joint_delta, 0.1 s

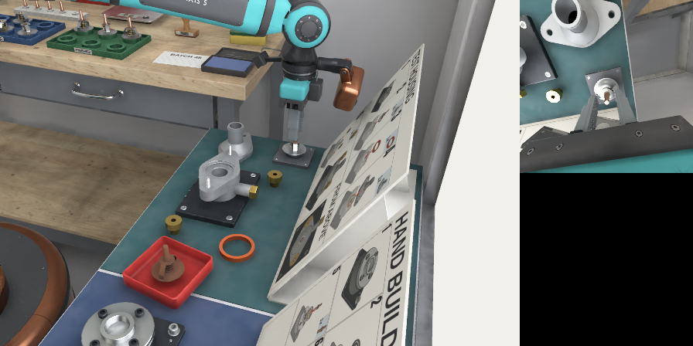R joints -38 20 84 0 76 26, 688 482 66, 0 0 -100, -21 98 0, 30. Camera 1038 -321 569, -39 72 -57, 87 49 3

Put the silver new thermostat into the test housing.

R500500499500501500470
